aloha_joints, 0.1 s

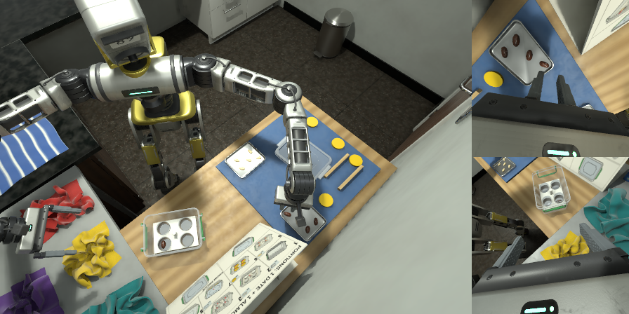R joints 102 55 -102 76 -40 76 -76, 511 -226 200, -1 71 -71, 100 1 0, 110. L joints 93 59 -94 69 -87 87 -9, 513 434 105, 4 -2 -100, -32 -95 1, 26. Torso joints 398. Base. Camera 725 230 960, -45 6 -89, 15 99 -1
[1.616, 1.037, -1.636, 1.209, -1.523, 1.514, -0.155, 0.24, 1.776, 0.954, -1.775, 1.318, -0.690, 1.327, -1.331, 1.00, 0.398, 0.000, 0.000, 0.000]

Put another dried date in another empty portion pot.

[1.576, 0.984, -1.631, 1.019, -1.520, 1.478, -0.347, 0.24, 1.776, 0.954, -1.776, 1.318, -0.690, 1.328, -1.331, 1.00, 0.398, 0.000, 0.000, 0.000]
